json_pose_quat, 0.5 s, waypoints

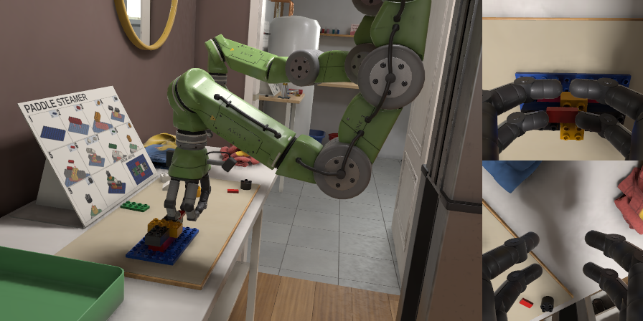R 520 -391 136, 0 0 -100, -57 -82 0, 44, tips 19 -30 146, 18 30 147, -18 29 147, -18 -30 146. L 423 160 73, 0 -2 -100, 3 100 -2, 5, tips 19 13 127, 18 -8 125, -18 -21 131, -18 20 131. Base. Camera 166 985 433, 18 -95 -26, -98 -20 6
{"right": {"position": [0.520, -0.391, 0.136], "rotation": [0.001, -0.954, 0.300, -0.001], "gripper": 0.044, "thumb": [0.019, -0.030, 0.146], "index": [0.018, 0.030, 0.147], "middle": [-0.018, 0.029, 0.147], "ring": [-0.018, -0.030, 0.146]}, "left": {"position": [0.423, 0.160, 0.073], "rotation": [0.002, 0.014, 1.000, -0.010], "gripper": 0.005, "thumb": [0.019, 0.013, 0.127], "index": [0.018, -0.008, 0.125], "middle": [-0.018, -0.021, 0.131], "ring": [-0.018, 0.020, 0.131]}, "base": [0.000, 0.000, 0.000]}

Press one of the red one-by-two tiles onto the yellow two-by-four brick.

{"right": {"rotation": [0.001, -0.954, 0.300, 0.000], "index": [0.018, 0.029, 0.146], "middle": [-0.018, 0.029, 0.146]}, "left": {"position": [0.423, 0.176, 0.065], "rotation": [0.000, 0.009, 1.000, -0.004], "gripper": 0.006, "index": [0.018, -0.009, 0.125], "middle": [-0.018, -0.008, 0.125], "ring": [-0.018, 0.008, 0.125]}}
